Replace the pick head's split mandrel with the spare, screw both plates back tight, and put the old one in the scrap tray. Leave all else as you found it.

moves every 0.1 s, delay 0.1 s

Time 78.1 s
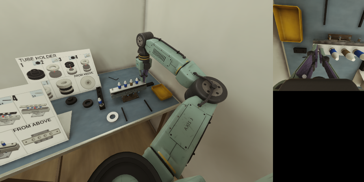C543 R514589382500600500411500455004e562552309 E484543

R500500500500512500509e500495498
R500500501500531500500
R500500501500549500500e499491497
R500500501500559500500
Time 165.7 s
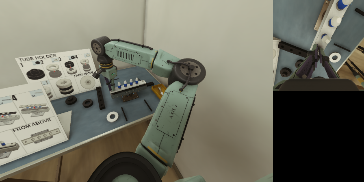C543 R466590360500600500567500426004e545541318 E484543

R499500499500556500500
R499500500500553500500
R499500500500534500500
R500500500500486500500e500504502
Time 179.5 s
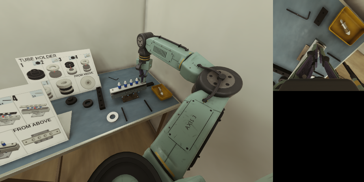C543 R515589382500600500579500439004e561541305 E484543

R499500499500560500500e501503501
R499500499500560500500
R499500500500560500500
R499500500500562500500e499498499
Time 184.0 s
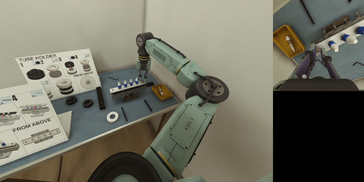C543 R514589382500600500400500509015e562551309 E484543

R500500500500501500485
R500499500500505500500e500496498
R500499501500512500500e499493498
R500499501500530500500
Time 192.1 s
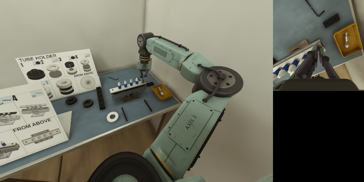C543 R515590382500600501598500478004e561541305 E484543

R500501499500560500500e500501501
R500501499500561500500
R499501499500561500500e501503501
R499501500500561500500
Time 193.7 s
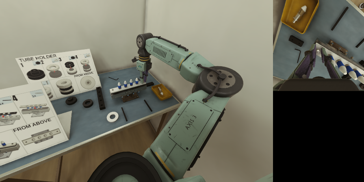C543 R515590381500600501450501413015e561541305 E484543

R501499500500439499500e502513505
R501500500500439500500
R501500500500439500500e502511503
R501500501500438500500
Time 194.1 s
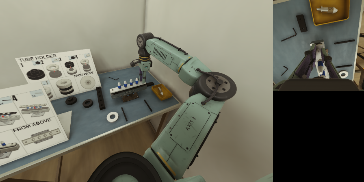C543 R515590381500600500533500406015e562547307 E484543

R500500501500439500500e500509504
R500500501500439499500e500507503
R500500501500440499500e499497500
R500500501500438500500e499497500
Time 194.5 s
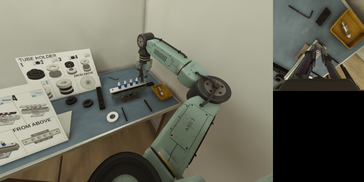C543 R515590382500600501594500466015e563551308 E484543

R500500501500439500500
R500500501500439500500e499502502
R499501501500438499500e498495500
R499500500500440499500e499498500
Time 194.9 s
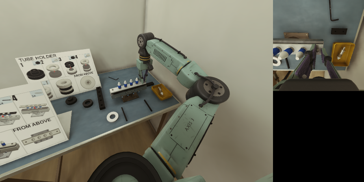C543 R515590382500600500586500552015e563551308 E484543

R499500500500439500500e500505503
R499500501500439500500e499497500
R499500500500438500500e499496500
R499500499500439500500
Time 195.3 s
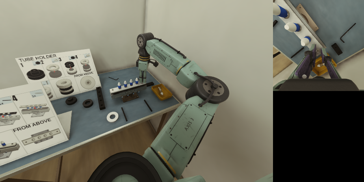C543 R515590382500600500515500599015e562551308 E484543

R499500500500440500500e500504502
R499501500500440499500e499495499
R500499499500439499500e499495499
R500500499500440500500
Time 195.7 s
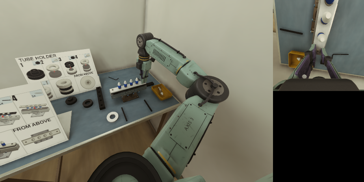C543 R515590382500600500433500575015e562551308 E484543

R500500500500444500500e500498499
R499500500500464500500e499490497
R500499499500485500500
hold
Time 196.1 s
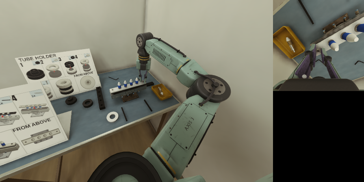C543 R514590382500600501401500510015e562549308 E484543

hold
R500499501500505500485
R500499501500513500500
R500500501500531500500e498492499
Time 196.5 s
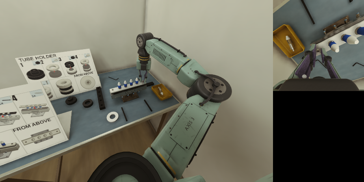C543 R515590382500600500400500510014e562549308 E484543

R500500501500549500500
R500500501500559500500e498487496
R501500501500562500500
R501500501501561500500e497485495
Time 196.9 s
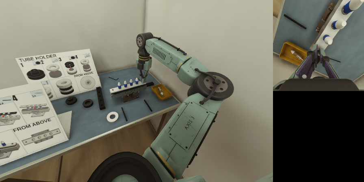C543 R515590382500600500424500565005e561546307 E484543

R501500501501560500500
R501500501501561500500
R501500501500560500500e500498499
R501500500500561500500
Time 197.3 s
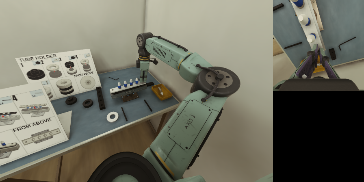C543 R515590382500600500503500600004e561541305 E484543

R501500500500560500500e502503499
R501500500501561500500
R501500500501562500500e501501499
R501500500501562500500
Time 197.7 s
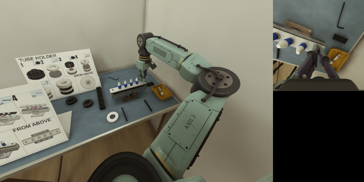C543 R515590382500600500578500562004e561541305 E484543

R501500500500562500500
R500500499500561500500e502502499
R500500499501560500500
R500500500501561500500e502503500
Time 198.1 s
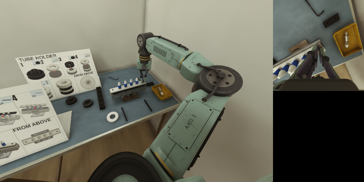C543 R515590382500600500598500478004e561541305 E484543

R500501500500562500500
R500501500500562500500
R499501500500561500500e501502500
R499501500500561500500
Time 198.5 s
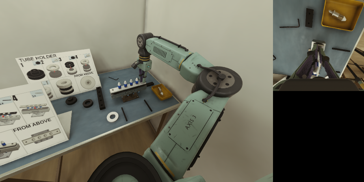C543 R515590382500600500546500411004e561540305 E484543

R499501500500560500500
R499501501501562500500
R500501501501557500500e499497499
R500501501500536500500
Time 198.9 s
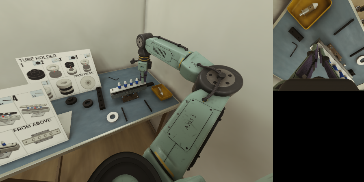C543 R515590382500600500460500408004e560539304 E484543

R500501501500515500500
hold
hold
R500501500500495500510
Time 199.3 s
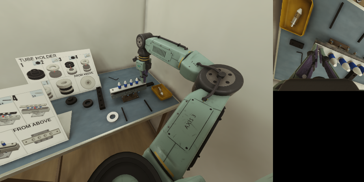C543 R515590382500600500432500426004e560539305 E484543

R500501500500487500509
R501501500500468500500
R501501500500450500500e504513503
R501500500500441500500
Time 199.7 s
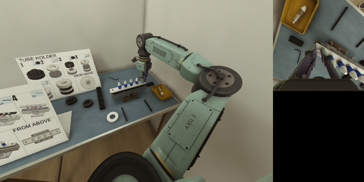C543 R515590382500600500450500413015e561541305 E484543

R501499500500439500500e503513504
R500500500500439500500
R501500500500440500500e501511505
R501500501500438500500
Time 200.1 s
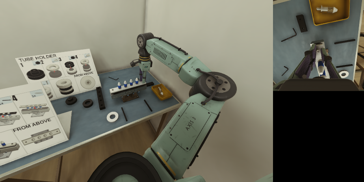C543 R515590382500600501532501405015e562547306 E484543

R501500501500438499500e500509504
R500501501500439499500
R500500501500440499500e499497500
R500500501500440500500e499494499
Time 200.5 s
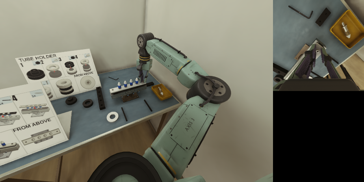C543 R515590382500600501594500466015e563552308 E484543

R500499501500439500500
R499501501499440500500e499506503
R499501501500440499500e498495500
R499499500500439499500e499495499
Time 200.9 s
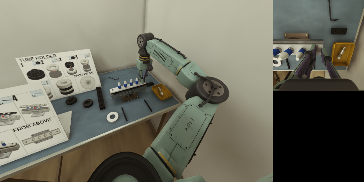C543 R515590382500600500586500550015e562552309 E484543

R499499500500439500500
R499501501500438500500e500499500
R499501501500439500500e499495499
R500499499500440500500e500500500
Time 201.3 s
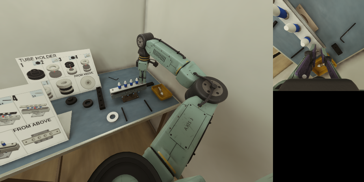C543 R515590382500600500516500599015e562551309 E484543

R499500499500440500500e500507503
R499501500500440500500e500497499
R499500500500440500500e499495499
R500499499500440500500
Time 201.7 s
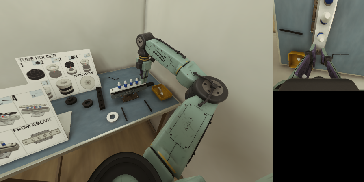C543 R514590382500600500434500575015e562551309 E484543

R500500499500443500500e501509502
R500501500500464500500
R500500499500486499500
hold
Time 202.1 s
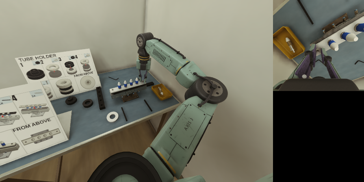C543 R514590382500600500401500511015e562553309 E484543

R500500500
R500500501500501500485
R500500500500505500500
R500499500500512500500
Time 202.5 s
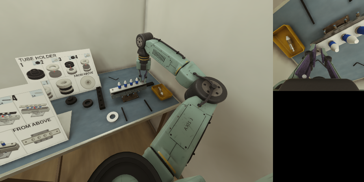C543 R514590382500600500400500509015e562553309 E484543

R501499501500529501500e500494498
R500500501500545500500
R501500501501554500500e499490498
R501500501501556500500
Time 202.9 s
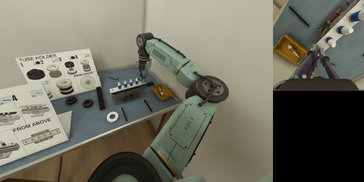C543 R515590382500600500411500546005e562551309 E484543

R501500501501555500500e499489496
R501500501500556500500
R501500501500556500500e498487496
R501500501500557500500
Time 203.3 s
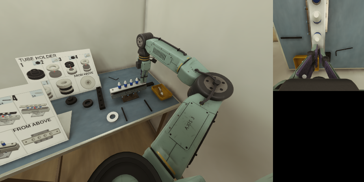C543 R515590382500600500472500596004e562547307 E484543

R501500501501556500500e498486495
R501500500501557500500
R501500500501556500500
R501500500500556500500e500498498
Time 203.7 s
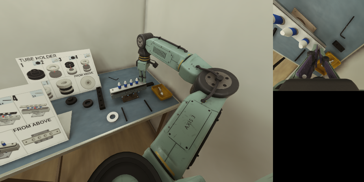C543 R515590382500600500550500586004e561542306 E484543

R501500500500556500500
R501500500500557500500e500500500
R501500500500557500500
R500500500500556500500
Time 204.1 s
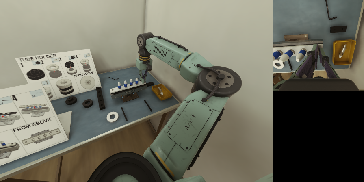C543 R515590382500600500597500523004e561541305 E484543

R500500500500556500500e501503500
R500500500500556500500
R500500500500556500500
R500500500501557500500e501502501
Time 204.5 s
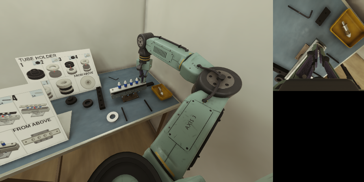C543 R515590382500600500584500446004e561541305 E484543

R500500500500556500500
R500500500500556500500e500501501
R500500501500556500500e499500501
R499500501500555500500
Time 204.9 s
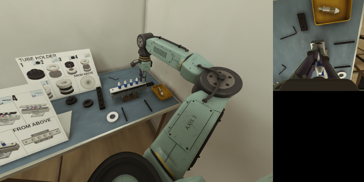C543 R515590382500600500518500402004e561541305 E484543

R500500501500556500500
R500500501500552500500e496486496
R500500500500485500500
hold
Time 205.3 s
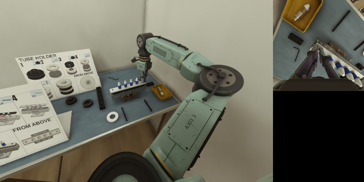C543 R515590382500600500443500418004e560539304 E484543

R500500500500475500500
hold
hold
R500500500500499500512
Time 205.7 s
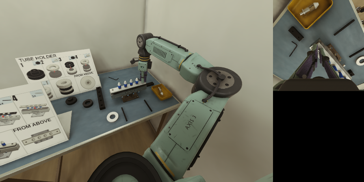C543 R515590382500600500472500404004e561541305 E484543

hold
R500500500500500500500
hold
hold
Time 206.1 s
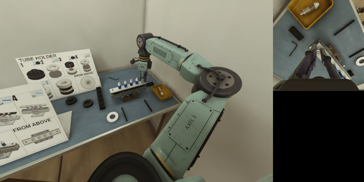C543 R515590382500600500473500404017e561541305 E484543

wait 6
R500499500
hold
hold
hold
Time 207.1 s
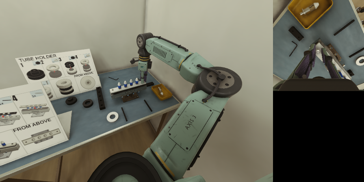C543 R515590382500600500473500404018e561541305 E484543

R500493500500498500500
R500483500500495500500
R500469501500490500500e492488501
R500460504500484500506e487485503
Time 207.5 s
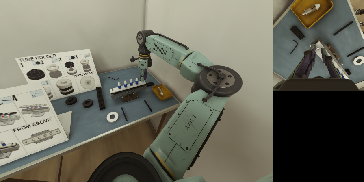C543 R515585381500600500478500403018e561540305 E484543

R500463512500474500500e483491511
R499473521500464500500e479499519
R499489530500456500500e476507526
R498500536500449499500e473512529
